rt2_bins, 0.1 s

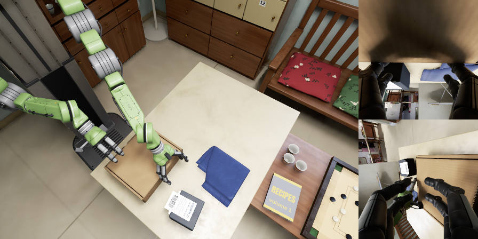R 551 -56 198, 78 7 -62, -61 -6 -79, 24, tips 18 -20 147, 18 20 147, -18 21 146, -18 -20 147. L 738 90 75, 54 6 -84, -10 99 1, 113, tips 19 64 147, 18 -64 147, -18 -64 147, -18 64 147. Base. Camera 960 -90 995, -36 36 -86, 73 68 -2

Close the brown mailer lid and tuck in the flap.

0 128 128 128 128 128 128 205 128 128 128 128 128 128 128 128 128 128 128 128 124 128 128 129 132 128 29 128 128 128 128 128 128 128 128 128 128 128 128 128 128 128
